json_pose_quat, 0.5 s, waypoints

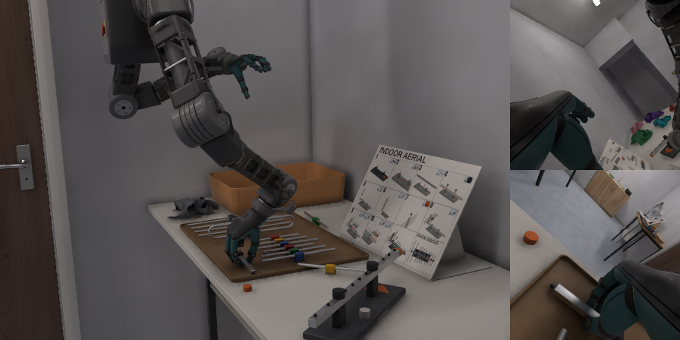R 206 -246 21, 0 14 -99, -100 -7 -1, 10, tips 15 33 125, 24 59 125, 6 58 126, -10 40 66. L 359 121 459, 25 -66 -71, -24 67 -70, 96, tips 15 12 123, 21 -106 124, 4 -106 125, -13 -107 122. Base. Camera -186 -1776 579, 27 94 -20, 96 -28 -4
{"right": {"position": [0.206, -0.246, 0.021], "rotation": [0.052, -0.731, 0.678, 0.051], "gripper": 0.010, "thumb": [0.015, 0.033, 0.125], "index": [0.024, 0.059, 0.125], "middle": [0.006, 0.058, 0.126], "ring": [-0.010, 0.040, 0.066]}, "left": {"position": [0.359, 0.121, 0.459], "rotation": [0.068, -0.162, 0.911, -0.374], "gripper": 0.096, "thumb": [0.015, 0.012, 0.123], "index": [0.021, -0.106, 0.124], "middle": [0.004, -0.106, 0.125], "ring": [-0.013, -0.107, 0.122]}, "base": [0.000, 0.000, 0.000]}

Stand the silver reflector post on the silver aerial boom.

{"right": {"position": [0.208, -0.257, 0.056], "rotation": [0.050, -0.731, 0.678, 0.054], "gripper": 0.007, "thumb": [0.015, 0.035, 0.124], "index": [0.024, 0.054, 0.126], "middle": [0.006, 0.057, 0.125], "ring": [-0.010, 0.041, 0.065]}, "left": {"position": [0.359, 0.121, 0.460]}}
